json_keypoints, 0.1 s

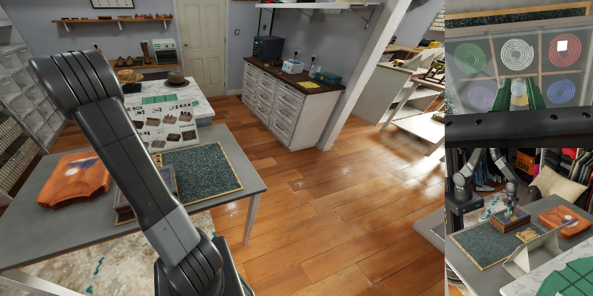R 498 142 110, 0 0 -100, 0 100 0, 23. Base. Camera -88 -27 728, 72 -25 -65, -33 -94 0
{"arm": {"points": [497.9, 142.7, 229.7, 497.5, 120.8, 109.7, 497.6, 164.1, 109.6]}, "base": [0.0, 0.0, 0.000]}

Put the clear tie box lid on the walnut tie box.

{"arm": {"points": [497.5, 142.7, 228.2, 497.1, 132.4, 108.2, 497.2, 152.4, 108.2]}}
